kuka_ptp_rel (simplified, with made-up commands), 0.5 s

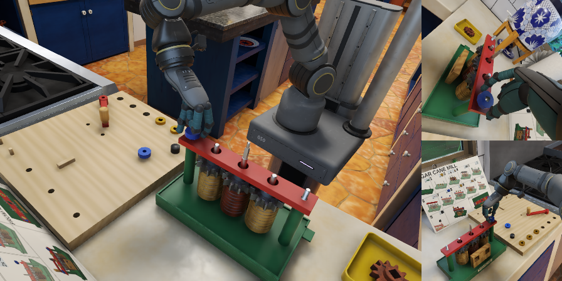R joints 27 30 18 70 29 80 -92, 528 -19 162, 0 0 -100, 26 97 0, 10, tips -4 23 105, 29 54 105, 5 37 62. Torso joints 532. Base. Camera 846 267 471, -63 -48 -61, -67 74 11

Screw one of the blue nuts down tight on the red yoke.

GRIP(0.0)
SET_thumb({thumb_x 11.8, thumb_y 5.2, thumb_z -0.2})
SET_index({index_x -7.7, index_y -7.4, index_z -2.2})
